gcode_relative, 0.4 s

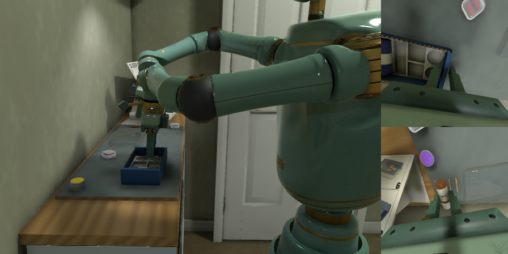R 615 -382 76, 23 -19 -95, 1 98 -19, 22. L 529 -37 40, 7 -1 -100, -4 -100 0, 24. Base. Camera 424 818 349, -1 -96 -26, -100 1 1

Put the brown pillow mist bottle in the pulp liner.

T1 G91 G1 X0.0 Y0.0 Z0.0 A0.0 B0.0 C0.0 S16.1
T2 G91 G1 X0.3 Y0.3 Z20.4 A0.1 B-0.2 C-0.2 S28.1
